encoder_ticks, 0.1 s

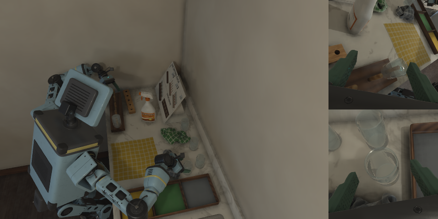R joints 134 87 -111 120 -127 61 59, 520 -487 100, 68 -20 -71, -29 -96 0, 83. L joints 116 65 -77 97 -42 67 -26, 516 230 225, 10 -84 -53, -84 -36 41, 80. Torso joints 423. Base. Camera -114 -1002 1396, 47 52 -71, 75 -66 1
3578,3041,786,3408,603,2742,2722,83,3369,2783,1169,3150,1567,2808,1755,80,423,0,0,2048

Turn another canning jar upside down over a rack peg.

3549,3022,774,3379,578,2704,2740,77,3369,2783,1170,3150,1567,2808,1755,80,423,0,0,2048
